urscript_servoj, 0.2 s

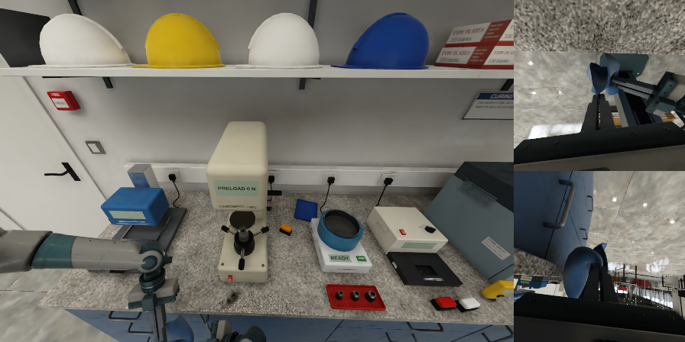R joints 1 8 -60 94 50 -39 125, 267 250 835, 0 88 -47, -100 -1 -1, 5. L joints 74 58 -120 120 90 -66 68, 288 312 928, -49 -9 -87, 18 -98 0, 3. Torso joints 914. Camera 142 5 1658, 83 2 -56, 3 -100 0
servoj([0.0155, 0.1316, -1.0402, 1.6391, 0.8798, -0.6762, 2.1894]) # right
rq_move(245) # right
servoj([1.2968, 1.0203, -2.0991, 2.0870, 1.5645, -1.1531, 1.1841]) # left
rq_move(248) # left
set_torso([0.914])

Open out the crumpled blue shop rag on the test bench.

servoj([0.0164, 0.1317, -1.0405, 1.6387, 0.8821, -0.6772, 2.1893]) # right
rq_move(255) # right
rq_move(245) # left
